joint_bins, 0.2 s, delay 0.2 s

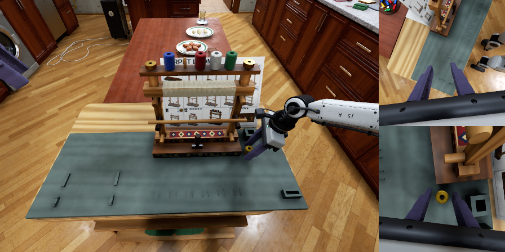R joints 80 44 -109 77 -76 50 130, 527 -229 37, 7 30 -95, 97 -23 0, 52. L joints 115 68 -83 97 -68 102 -22, 443 325 429, 16 -25 -95, -85 -53 0, 44. Torso joints 407. Base. Head 0 49. Camera 148 0 614, 66 0 -75, 0 -100 0

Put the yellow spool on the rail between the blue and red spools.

128 128 128 129 128 128 130 35 128 128 128 128 128 128 128 87 128 128 128 128 128 128
